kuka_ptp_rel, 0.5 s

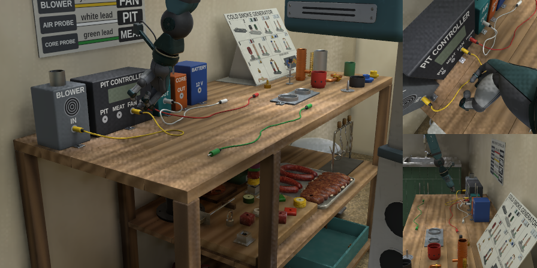R joints -27 60 102 -6 103, 556 283 892, 13 72 -68, 42 -66 -62, 15, tips 17 26 106, 17 68 108, 6 44 74. Torso joints 803. Base. Camera -511 832 1192, 78 -55 -30, -58 -81 -2

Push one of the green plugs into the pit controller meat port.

PTP_REL {A1 12.94, A2 -3.61, A3 12.63, A4 -14.50, A5 -32.04}
GRIP(14.8)
